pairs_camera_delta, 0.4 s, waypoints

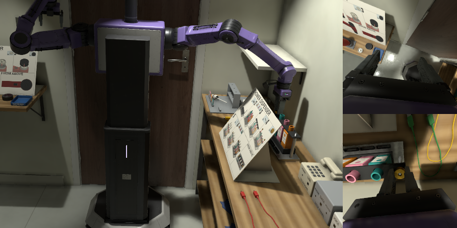R 540 -18 1772, -5 91 41, -16 -42 90, 25. L -657 -496 1923, -20 64 74, 97 2 25, 94. Base. Camera 828, 5 -91 -41

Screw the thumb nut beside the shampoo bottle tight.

R: position x=-1 y=+0 z=+0 rotation rx=-3.0 ry=+51.8 rz=+23.4 grip=-25 | L: position x=-1 y=+0 z=+0 | base forward=+0 left=+0 turn_left=+0.0
